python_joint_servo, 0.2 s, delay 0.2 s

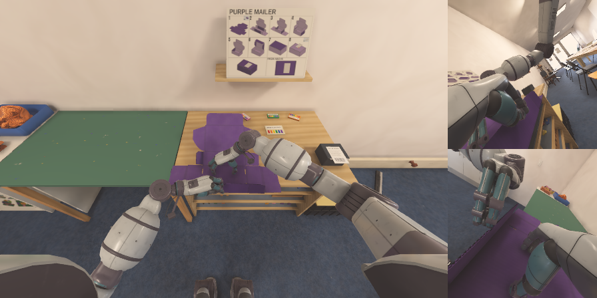R joints 45 32 -59 94 77 -65 -44, 548 1 822, -7 2 -100, 2 100 1, 85, tips 22 4 153, 29 109 155, 6 110 153. L joints -4 25 -14 115 90 -54 -71, 416 21 873, 19 -62 -76, -22 72 -65, 0, tips 19 -59 151, 31 -65 155, 6 -62 153. Torso joints 567. Base. Head 0 50. Camera 101 1 1543, 64 0 -76, 0 -100 0
right.servo_j([0.787, 0.556, -1.026, 1.641, 1.339, -1.129, -0.769])
right.gripper.move(0.085)
right.move_thumb(0.022, 0.004, 0.153)
right.move_index(0.029, 0.109, 0.155)
right.move_middle(0.006, 0.110, 0.153)
left.servo_j([-0.061, 0.441, -0.249, 2.009, 1.578, -0.937, -1.242])
left.gripper.move(0.000)
left.move_thumb(0.019, -0.059, 0.151)
left.move_index(0.031, -0.065, 0.155)
left.move_middle(0.006, -0.062, 0.153)
torso.move(0.567)
base.move(0.000, 0.000, 0.000)
head.move(-0.001, 0.874)

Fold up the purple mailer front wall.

right.servo_j([0.697, 0.691, -1.002, 1.828, 1.235, -1.011, -0.778])
right.gripper.move(0.025)
right.move_thumb(0.023, 0.048, 0.147)
right.move_index(0.029, 0.083, 0.152)
right.move_middle(0.006, 0.091, 0.152)
left.servo_j([-0.159, 0.530, -0.126, 2.099, 1.753, -1.017, -1.308])
left.move_thumb(0.025, -0.079, 0.141)
left.move_index(0.029, -0.046, 0.146)
left.move_middle(0.007, -0.055, 0.150)
